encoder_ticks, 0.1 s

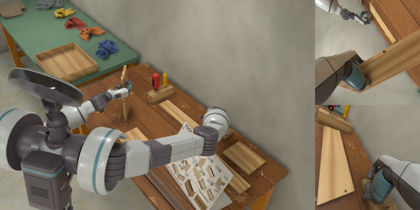R joints 78 42 -91 44 101 -25 -17, 896 -479 29, 7 0 -100, 98 18 7, 5, tips 24 41 132, 26 77 135, 9 54 93. L joints 46 31 -44 98 -14 -20 -33, 856 89 275, 98 20 -2, -20 98 -1, 8, tips 21 -44 153, 30 -72 155, 6 -73 154. Torso joints 540. Base. Camera -617 -596 1500, 72 23 -66, 29 -96 -1
2940,2525,1017,2552,3196,1769,1854,5,24,41,132,26,77,135,9,54,93,2566,2397,1547,3159,1893,1820,1676,8,21,-44,153,30,-72,155,6,-73,154,540,0,0,2048

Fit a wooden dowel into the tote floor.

2942,2525,1017,2554,3193,1770,1857,4,24,42,134,26,74,135,9,55,93,2568,2397,1547,3159,1894,1819,1676,0,29,-88,130,28,-38,137,6,-57,145,539,0,0,2048
